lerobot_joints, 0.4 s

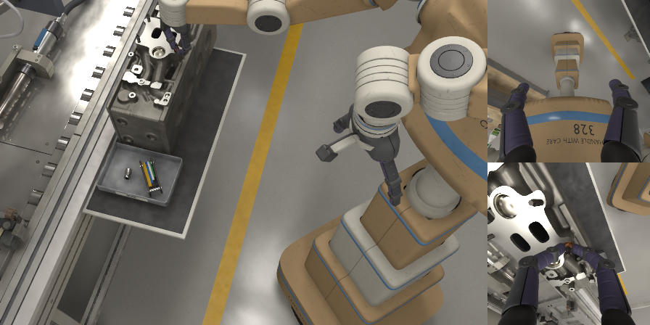R joints 51 32 15 37 80 -96 143, 377 -631 1103, 5 -4 -100, -22 97 -5, 7, tips 0 -12 146, 0 11 146. L joints 150 -18 -134 74 -12 80 -53, 314 -24 1416, -18 0 -98, 0 -100 0, 126, tips 0 75 146, 0 -74 147. Torso joints 760. Camera 681 193 2117, -25 -39 -88, -86 50 2
{"right_j1.pos": 51.0, "right_j2.pos": 31.8, "right_j3.pos": 15.1, "right_j4.pos": 37.5, "right_j5.pos": 79.9, "right_j6.pos": -96.4, "right_j7.pos": 143.4, "right_grip.pos": 5, "right_thumb_x.pos": 0.0, "right_thumb_y.pos": -12.3, "right_thumb_z.pos": 145.6, "right_index_x.pos": 0.0, "right_index_y.pos": 11.1, "right_index_z.pos": 145.8, "left_j1.pos": 150.5, "left_j2.pos": -17.8, "left_j3.pos": -133.9, "left_j4.pos": 74.0, "left_j5.pos": -11.8, "left_j6.pos": 79.9, "left_j7.pos": -53.0, "left_grip.pos": 100, "left_thumb_x.pos": 0.0, "left_thumb_y.pos": 74.6, "left_thumb_z.pos": 146.0, "left_index_x.pos": 0.0, "left_index_y.pos": -74.1, "left_index_z.pos": 146.5, "t1.pos": 760.4}

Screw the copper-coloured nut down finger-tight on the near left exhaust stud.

{"right_j1.pos": 51.6, "right_j2.pos": 31.9, "right_j3.pos": 15.0, "right_j4.pos": 36.4, "right_j5.pos": 79.8, "right_j6.pos": -96.2, "right_j7.pos": 144.3, "right_grip.pos": 7, "right_thumb_x.pos": 0.0, "right_thumb_y.pos": -14.9, "right_thumb_z.pos": 145.8, "right_index_x.pos": 0.0, "right_index_y.pos": 12.8, "right_index_z.pos": 145.9, "left_j1.pos": 150.6, "left_j2.pos": -17.7, "left_j3.pos": -133.8, "left_j4.pos": 74.1, "left_j5.pos": -11.8, "left_j6.pos": 79.9, "left_j7.pos": -52.9, "left_grip.pos": 100, "left_thumb_x.pos": 0.0, "left_thumb_y.pos": 74.6, "left_thumb_z.pos": 146.0, "left_index_x.pos": 0.0, "left_index_y.pos": -74.1, "left_index_z.pos": 146.5, "t1.pos": 760.3}
